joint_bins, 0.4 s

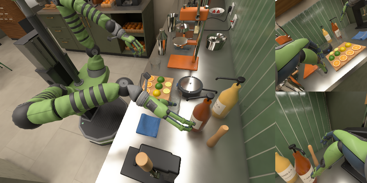R joints 37 43 68 90 54 -54 -50, 848 -267 229, 73 29 -62, 56 -78 29, 111, tips 15 -22 143, 23 104 144, 6 104 144. L joints -129 25 -123 138 -68 -12 63, 508 151 173, 41 -11 -91, -87 24 -42, 37, tips 15 -15 147, 23 -67 143, 6 -67 144. Torso joints 374. Camera 828 -546 707, -30 56 -77, 94 32 -14

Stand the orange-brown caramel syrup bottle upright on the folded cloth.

92 153 124 109 120 62 178 241 128 128 128 128 128 128 128 128 128 128 128 128 128 129 128 128 81 128 128 128 128 128 128 128 128 128 128
